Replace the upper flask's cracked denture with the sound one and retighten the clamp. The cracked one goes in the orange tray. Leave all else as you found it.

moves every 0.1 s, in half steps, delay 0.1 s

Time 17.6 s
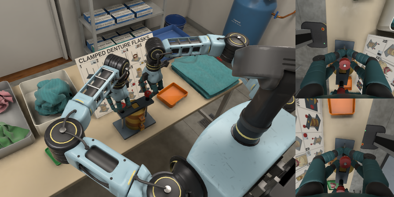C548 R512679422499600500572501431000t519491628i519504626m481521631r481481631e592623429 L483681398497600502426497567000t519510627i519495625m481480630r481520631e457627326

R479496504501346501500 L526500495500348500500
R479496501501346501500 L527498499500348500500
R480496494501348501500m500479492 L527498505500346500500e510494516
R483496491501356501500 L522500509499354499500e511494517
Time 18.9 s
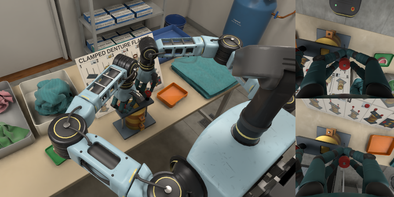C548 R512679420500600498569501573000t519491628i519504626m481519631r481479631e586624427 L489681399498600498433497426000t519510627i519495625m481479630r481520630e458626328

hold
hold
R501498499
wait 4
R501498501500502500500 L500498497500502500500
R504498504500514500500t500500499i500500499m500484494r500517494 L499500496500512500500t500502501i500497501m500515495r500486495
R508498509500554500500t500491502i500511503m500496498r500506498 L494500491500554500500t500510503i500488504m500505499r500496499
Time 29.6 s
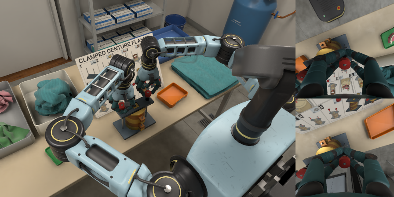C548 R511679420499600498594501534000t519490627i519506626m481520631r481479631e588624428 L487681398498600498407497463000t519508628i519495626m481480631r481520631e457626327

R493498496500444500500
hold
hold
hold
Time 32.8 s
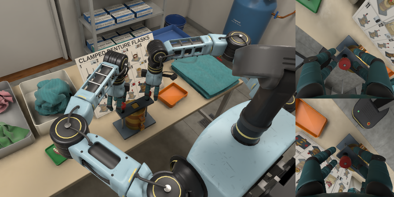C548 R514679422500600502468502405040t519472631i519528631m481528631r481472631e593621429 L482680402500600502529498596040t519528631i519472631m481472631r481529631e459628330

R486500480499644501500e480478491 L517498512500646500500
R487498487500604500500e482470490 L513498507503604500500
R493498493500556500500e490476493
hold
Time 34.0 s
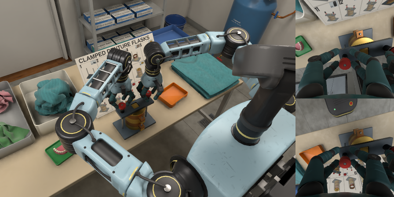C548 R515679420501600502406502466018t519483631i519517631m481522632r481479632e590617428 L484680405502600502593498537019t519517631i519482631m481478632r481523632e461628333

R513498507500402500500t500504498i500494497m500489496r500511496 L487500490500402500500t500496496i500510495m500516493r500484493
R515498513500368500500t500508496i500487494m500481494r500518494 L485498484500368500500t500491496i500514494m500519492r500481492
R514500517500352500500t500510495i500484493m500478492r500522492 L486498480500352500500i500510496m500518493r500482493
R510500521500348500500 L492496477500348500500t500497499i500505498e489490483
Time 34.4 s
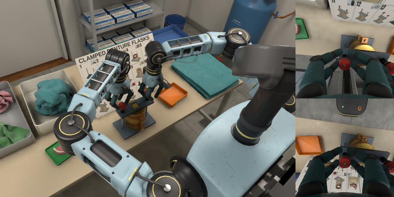C548 R514679421500600502431501428005t519489629i519511629m481521631r481480631e592618428 L482681404501600502567497574007t519513628i519490627m481479631r481521631e460628331

R505500523500348500500t500504498i500494497 L496496473500346500500i500501500e488494481
R500500523500348500500t500503499 L502496473500348500500e489496483
R495500521501346501500 L507498473500348500500e490500484
R491500520501346501500 L513498476500348500500e494496491
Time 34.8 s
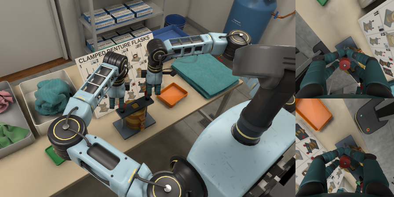C548 R513679422499600501512501401000t519493627i519505626m481521631r481481631e593620429 L482680400499600503484497599000t519510627i519494626m481480631r481521631e458627327

R486500517501346501500 L517498478499346499500
R483500514503348500500 L521498482499346499500
R481498510503348500500 L524498488499346499500
R480498505501348501500 L526498495500348500500
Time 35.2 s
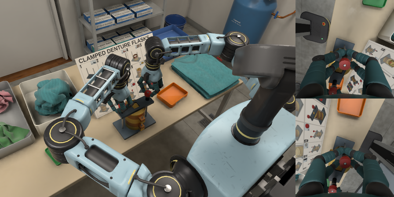C548 R512679421498600499586501448000t519493628i519505626m481521631r481481631e591622429 L484680398497600501413497549000t519510627i519494626m481480630r481521631e457627325

R479498498501346501500 L527500499500348500500
R480498494501346501500 L525500506501348499500
R482498490500354500500 L522500509501354499500
R489498491500398500500 L515500507501396499500
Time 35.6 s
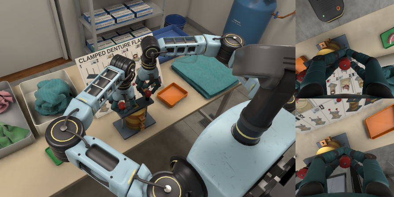C548 R511679420499600499594501535000t519493628i519505626m481520631r481480631e588623428 L487680398497600498407497463000t519510627i519494626m481480630r481520630e457626327

R494498494500444500500 L510500504500444500500
hold
hold
hold
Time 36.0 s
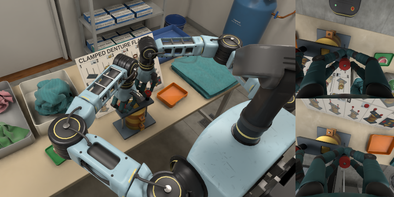C548 R511679419500600498569501573000t519493628i519505626m481520631r481480631e586624427 L489681399498600498433497426000t519510627i519494626m481480630r481520630e458626328

hold
R501498501501504501500t500502499i500496498m500480492r500520492 L501500499500502500500t500501500i500499500m500516494r500484494
R503498503501514501500t500495501i500505501m500489496r500511496 L500500497500512500500t500506502i500492502m500508497r500492497
R508498506500556500500t500485503i500517504m500502499r500498499e506490500 L494498494499554499500t500514504i500483505m500498500r500502500
R515500510500602500500t500481503i500522505m500508500r500492500 L486498491499600499500t500516504i500479505m500492501r500507501e493496487
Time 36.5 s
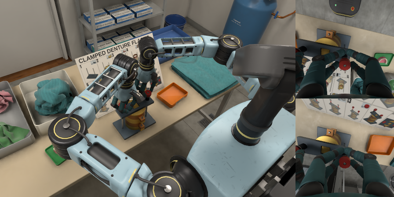C548 R511679420500600499570501571000t519491628i519506626m481520631r481480631e586624427 L489681399498600498432497427003t519512627i519493626m481480630r481521630e458627328

R520500509500634500500t500485502m500508500r500492500 L479498490500634500500m500492501r500507501
R524498505500648500500m500507500r500493500 L476498493500648500500m500492501r500507501
R525498498500652500500i500505500m500503500r500497500 L479496495500652500500m500497500r500503500
R527498493500652500500 L480496500500652500500t500501500
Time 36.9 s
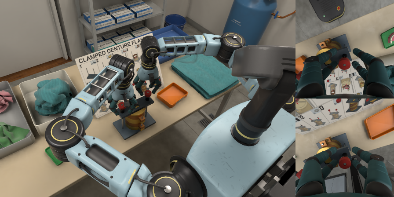C548 R511679421499600499599501512037t519473631i519526631m481527631r481472631e589622428 L486680398498600499401498485037t519527631i519473631m481472631r481528631e457626326

R524498488500652500500r500501500 L482498507501652501500m500501500r500499500
R521498485500652500500 L483498511501652501500
R517498480500654500500 L487500515501654501500
R513498479500654500500 L493500518500654500500
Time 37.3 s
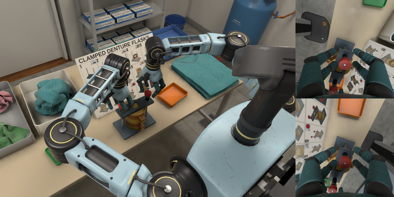C548 R512679422498600501572502430040t519472631i519528631m481528631r481471631e593621429 L483680398498600501426497568040t519528631i519472631m481472631r481528631e457627326

R507500476499652499500e497484497 L497500520500652500500
R503500475499652499500e497486497 L501500521501652501500
R498498475500652500500e490486496 L504500521501652501500
R495496474500654500500e486488494 L508500520501654501500
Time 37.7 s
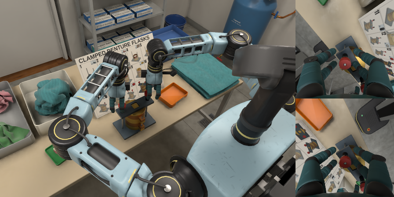C548 R513679422499600502490502401040t519472631i519528631m481528631r481472631e593619429 L482680401500600502507498600040t519528631i519472631m481472631r481528631e459627329

R490498479499654501500 L515500519501654501500
R486498483499644501500 L518498513500644500500
R489498489500602500500 L515498507500602500500
R494498494500554500500 L508498503501554499500
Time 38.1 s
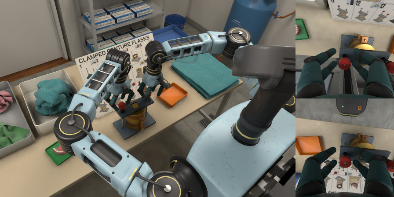C548 R514678421501600502416502445040t519472631i519528631m481528631r481472631e591617428 L483680404501600502582498557040t519528631i519472631m481472631r481528631e461628332

R499500499500520500500
hold
hold
hold
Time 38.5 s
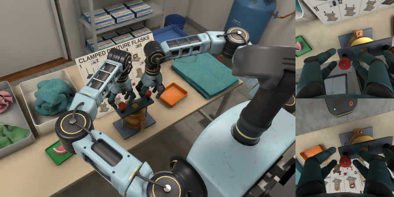C548 R515678421501600502406502467040t519472631i519528631m481528631r481472631e590617428 L484680405503600502593497536040t519528631i519472631m481472631r481528631e461628332

R503498497t500512500i500488500m500488500r500512500 Lt500488500i500512500m500512500r500487500
R501498496500498500500
Rt500511500i500488500m500488500r500512500 L500498497500498500500t500489500i500512500m500512500r500488500
R504500499500488500500t500499499i500500499m500497498r500502498 L499498499500488500500t500500499i500502499m500504498r500496498
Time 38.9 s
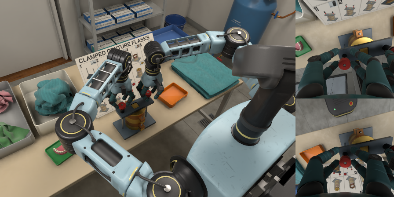C548 R514678421501600502406502466021t519482631i519519631m481523632r481479632e590617428 L484680405503600502593497536021t519518631i519481631m481478632r481522632e461628332

R510500504500448500500t500500498i500496497m500491496r500508496 L493500493500446500500t500498497i500505497m500511495r500489495
R517502509500400500500t500504497i500490495m500484493r500515493 L489500489500400500500t500494496i500511494m500518492r500481492
R518500513500366500500t500508497i500487494m500480493r500518493 L486498483500368500500t500492496i500513494m500520492r500480491
R517500514500352500500i500490496 L488496479499354501500t500495498i500509496m500519493r500481492
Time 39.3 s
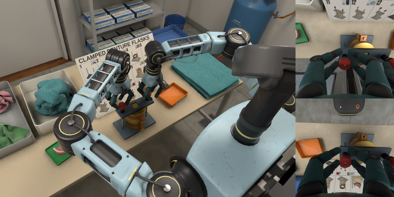C548 R514679421500600502424501435010t519485629i519512628m481523631r481481630e591617428 L483681404502600503574497567007t519513628i519489627m481479631r481521631e461628332

R512498519500350500500t500503499i500495498m500481493 L492496474499348501500i500504498r500481492
R507498521500348500500i500499500 L496496473499346501500i500501500e489494483
R502498523501348499500 L503496472500346500500e489494483
R498498521503346500500 L507496473500348500500e492490486
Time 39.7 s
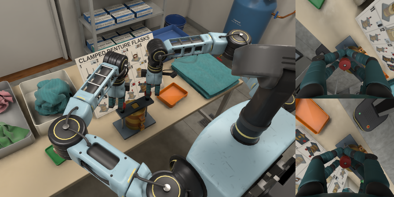C548 R513679422499600501502501400000t519490627i519505625m481522631r481481630e594620429 L482680401499600503495497600000t519510627i519495625m481479631r481521631e458628328

R493498518501348501500 L515496475500348500500m500518493e493492487
R488498517501348501500 L517496478499348499500e496498493
R484498512500348500500 L520496481499348499500
R481498510501346501500 L523496486499346499500
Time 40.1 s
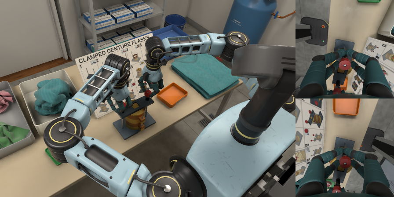C548 R512679422498600500579501439000t519490627i519506625m481521630r481480630e593621429 L484680398497600501419497559000t519510627i519495625m481480631r481521631e457626325

R480498503501346501500 L526496492500346500500
R480498497501346501500 L525496498500346500500
R479498493501348501500m500483494 L525496503500348500500
R480496488501356501500 L522496509501356499500r500481493
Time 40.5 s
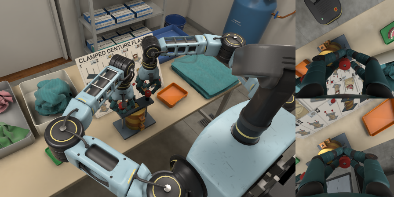C548 R511679420499600498597501524000t519490627i519506625m481520630r481479630e589623428 L487680398497600499404497473000t519510627i519495625m481479631r481521631e457626326

R487496490500396500500 L515496507501396499500
hold
hold
hold
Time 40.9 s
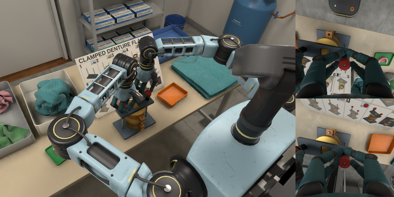C548 R511678420500600498570501572000t519490627i519506625m481520630r481479630e586624427 L489680399499600497432497426000t519510627i519495625m481479631r481521631e458626328

hold
R500498500501500501500
hold
hold
R501498499500500500500 L501498499
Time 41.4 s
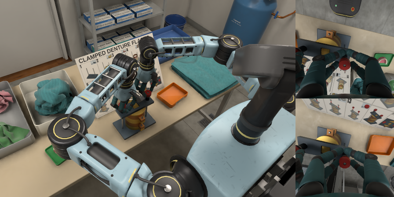C548 R511678420500600498569502573000t519490627i519506625m481520630r481479630e586624427 L489680399499600498433497426000t519510627i519495625m481479631r481521631e458626328

hold
hold
hold
L501498499
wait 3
R501498499500502500500 L501498499500502500500
R503498500500512500500t500497501i500504502m500487496r500513496 L500498497500512500500t500503501i500496501m500514495r500486495
R507498504500554500500t500490503i500513504m500497499r500503499 L496498493500552500500t500510503i500487504m500504498r500496498
R513498510500600500500t500484503i500520505m500506500r500494500 L490498490500598500500t500516504i500479505m500495500r500505500
R520498509500634500500t500486503i500519504m500507501r500493501 L485498490500634500500t500515503i500481504m500493500r500507500
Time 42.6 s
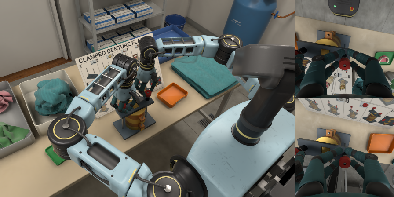C548 R511678420499600498576502565007t519486628i519509627m481521631r481479630e586624427 L489680399499600498426497433006t519513628i519491627m481479631r481521631e458627328

R524498505500646500500m500507500r500493500 L480500494500648500500m500492501r500508501
R527500499500650500500r500496501 L479500498500652500500i500494501m500495500r500505500
R527500496500652500500m500502500r500498500 L477498502501652501500m500498500r500502500
R524498488500654500500 L479496510501652501500
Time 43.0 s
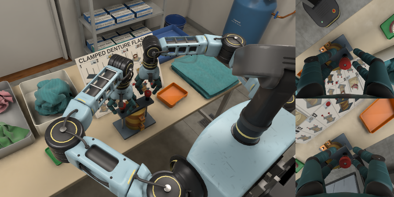C548 R511678421498600499600502490038t519473631i519527631m481528631r481472631e590623429 L486680398498600499400498507038t519528631i519473631m481472631r481528631e457627326

R520498483499654499500e513488502 L480496514501652501500
R517498478499652499500m500499500 L486498517501654501500
R514498478499652499500 L490500518501654501500
R509498475500652500500 L494500520501652501500
